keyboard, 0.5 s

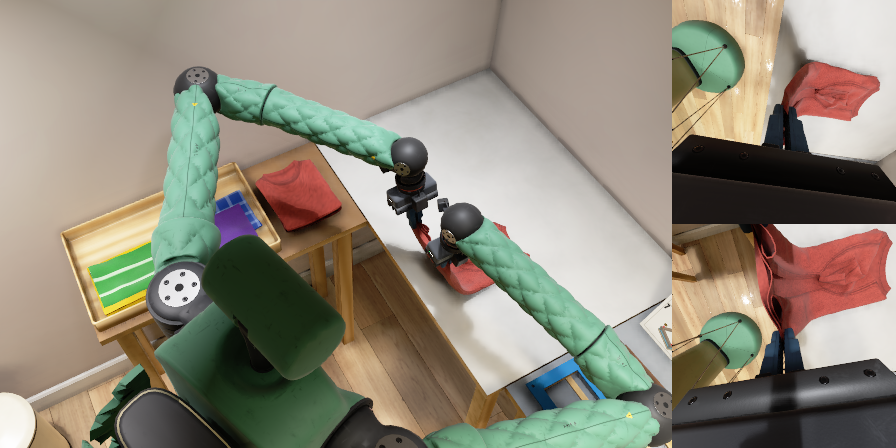R 203 1410 879, -6 98 19, 88 -3 47, 4. L 141 1412 992, 12 98 -15, 88 -4 47, 5. Base. Camera 1620, -3 82 57, 100 4 0

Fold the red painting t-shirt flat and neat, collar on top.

R> d47 f10 w24 k4 j8 x2 L> d47 f9 w23 k4 j8 x2
